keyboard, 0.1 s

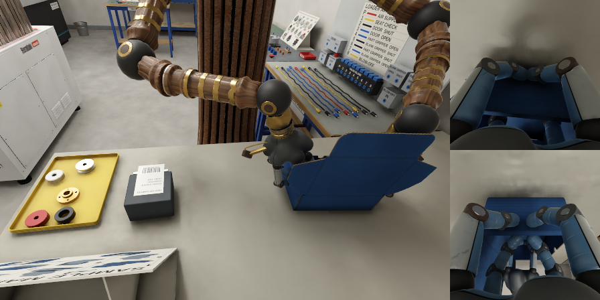R 242 474 456, 42 91 2, 61 -30 74, 28, tips 0 -27 172, 22 -5 169, -3 21 170, -22 2 170. L 478 539 462, 0 100 6, 78 4 -63, 10, tips 0 16 170, 12 6 168, -2 -14 169, -13 -4 169. Base. Camera 549, 4 64 76, 100 -6 0

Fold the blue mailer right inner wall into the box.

R> d1 f7 s1 j5 z26 thumb 0 -3 1 index 4 0 2 middle 0 4 2 ring -4 0 2 L> x10
